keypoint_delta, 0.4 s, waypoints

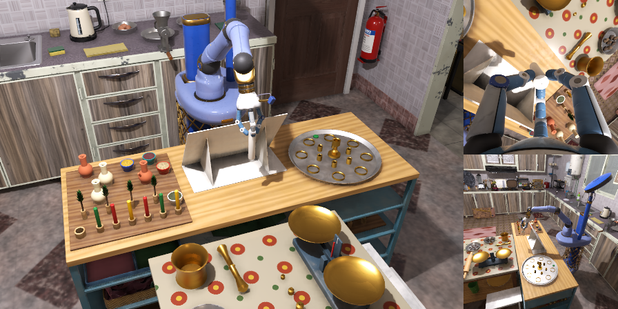R 76 880 1343, 14 94 -30, -80 -7 -59, 22, tips 0 -19 146, 16 9 147, -18 10 146. Base. Camera 1176, 0 59 81, 100 0 0

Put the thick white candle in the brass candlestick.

R630492581493500505523502516t500507497i494495497m506495497 B500500500
